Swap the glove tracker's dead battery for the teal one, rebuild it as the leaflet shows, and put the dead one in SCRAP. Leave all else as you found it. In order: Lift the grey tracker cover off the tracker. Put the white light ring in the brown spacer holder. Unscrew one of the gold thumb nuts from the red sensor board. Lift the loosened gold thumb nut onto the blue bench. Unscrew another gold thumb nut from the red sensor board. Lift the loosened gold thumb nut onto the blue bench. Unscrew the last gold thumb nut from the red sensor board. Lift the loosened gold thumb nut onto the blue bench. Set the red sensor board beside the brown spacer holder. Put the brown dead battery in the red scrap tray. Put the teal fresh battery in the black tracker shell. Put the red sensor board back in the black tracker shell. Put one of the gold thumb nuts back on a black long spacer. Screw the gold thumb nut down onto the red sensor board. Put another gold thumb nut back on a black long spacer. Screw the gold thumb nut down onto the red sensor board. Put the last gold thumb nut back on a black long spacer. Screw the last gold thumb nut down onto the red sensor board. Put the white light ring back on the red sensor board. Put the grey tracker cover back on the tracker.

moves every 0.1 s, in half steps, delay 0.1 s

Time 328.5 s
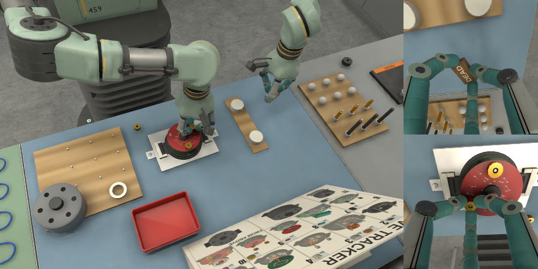C559 R508665355500600500404500528013t500485646i512506645m488507646e439593346 L564660385500600500430500572027t500507646i526488648m474489648e582603453

R496496502500646500500 Lt501498499
R496496502500646500500e500524496 Lt501498499
R496496502500646500500 Lt501498499
R496498502500648500500 Lt501498499
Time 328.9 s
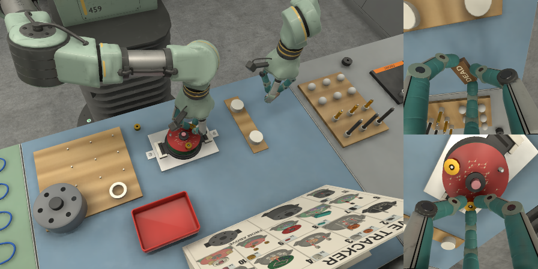C559 R508665355500600500471500596013t500485646i512507645m488507646e438596345 L564660385500600500430500572027t500507646i526488648m474489648e582603453

R496496502500648500500 Lt501498499
R496498502500648500500 Lt501498499
R496496502500646500500i492497496m509492494 Lt501498499
R496496502500646500500 Lt501498499
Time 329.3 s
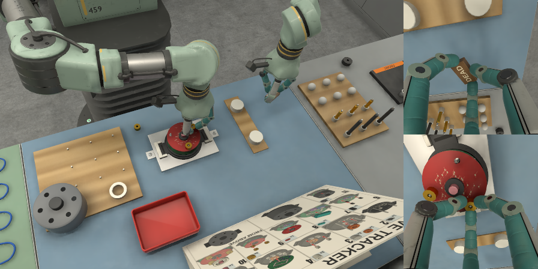C559 R508665355500600500556500583013t500485646i512507645m487508646e438600344 L564660385500600500430500572027t500507646i526488648m474489648e582603453

R498498502500646500500 Lt501498499
R498498502500638500500 Lt501498499
R498498502500598500500 Lt501498499m521505492
Lt501498499
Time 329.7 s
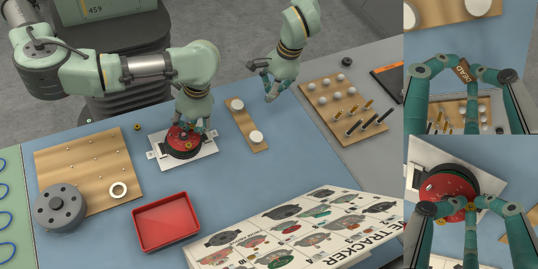C559 R508665355500600500599500517013t500485646i512507645m487507646e438603344 L564660385500600500430500572027t500507646i526488648m474489648e582603453

R496496502500516500500 Lt501498499
hold
hold
R496492502500498500500t500505498i494497498m507494496
R496486502500492500500t500502499i498499499m503498499
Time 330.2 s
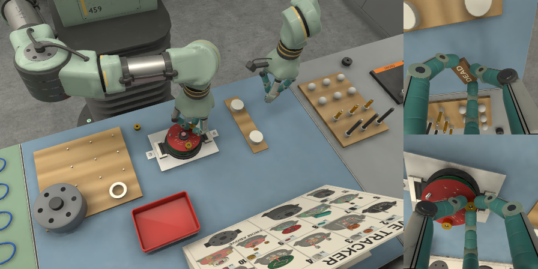C559 R508665355500600500599500510013t500485646i512507645m487507646e438604344 L564660385500600500430500572027t500507646i526488648m474489648e582603453

R496480500500474500500t500499500i501500500m499500500 Li479504493
R498478500500448498500t500498500i502501500m498501500
R498480502500412498500t500498500i502501500
R498488502500382500500t500497500i502502500m497502500
